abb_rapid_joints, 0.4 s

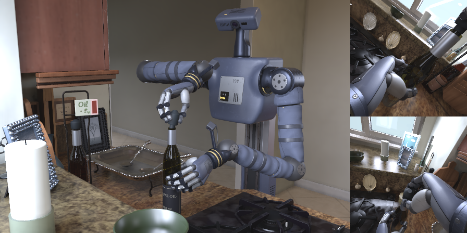R joints 96 1 -88 92 38 -88 116, 578 148 330, 37 33 -87, 91 -31 27, 21, tips 16 29 124, 21 65 125, 4 66 125, -12 59 122, -28 61 109. L joints 3 12 -14 115 -7 -42 97, 588 142 149, 68 -65 -34, -69 -72 0, 49, tips 15 -14 124, 21 -78 125, 4 -79 125, -13 -78 121, -27 -75 109. Torso joints 826. Camera 1256 886 519, -67 -72 -18, -73 68 0
T_ROB_R: MoveAbsJ [95.8,0.6,-87.6,92.2,38.1,-88.2,115.8], vmax, fine, tool0;
T_ROB_R: g_MoveTo 21.4;
T_ROB_R: Set_thumb [15.6,29.2,123.6];
T_ROB_R: Set_index [21.3,64.9,125.4];
T_ROB_R: Set_middle [4.3,66.4,125.5];
T_ROB_R: Set_ring [-12.4,59.1,121.8];
T_ROB_R: Set_little [-27.8,61.4,109.0];
T_ROB_L: MoveAbsJ [2.6,11.9,-14.0,114.9,-7.4,-42.2,97.2], vmax, fine, tool0;
T_ROB_L: g_MoveTo 48.9;
T_ROB_L: Set_thumb [14.8,-14.3,124.4];
T_ROB_L: Set_index [20.7,-77.6,125.3];
T_ROB_L: Set_middle [3.8,-78.8,125.1];
T_ROB_L: Set_ring [-12.6,-78.5,121.3];
T_ROB_L: Set_little [-27.5,-75.0,109.0];
Set_torso [825.8];

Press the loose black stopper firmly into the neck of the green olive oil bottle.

T_ROB_R: MoveAbsJ [94.9,1.7,-82.9,86.6,48.2,-85.1,111.2], vmax, fine, tool0;
T_ROB_R: g_MoveTo 6.5;
T_ROB_R: Set_thumb [17.6,54.6,114.2];
T_ROB_R: Set_index [20.2,48.0,119.5];
T_ROB_R: Set_middle [4.9,54.3,120.8];
T_ROB_R: Set_ring [-12.4,59.0,121.9];
T_ROB_L: MoveAbsJ [2.7,11.9,-13.9,115.1,-7.1,-42.5,97.2], vmax, fine, tool0;
T_ROB_L: g_MoveTo 34.2;
T_ROB_L: Set_thumb [16.1,-44.8,117.4];
T_ROB_L: Set_index [20.1,-61.9,122.5];
T_ROB_L: Set_middle [4.6,-70.5,123.6];
T_ROB_L: Set_ring [-12.5,-74.2,120.6];
T_ROB_L: Set_little [-27.4,-74.5,109.0];
Set_torso [824.1];
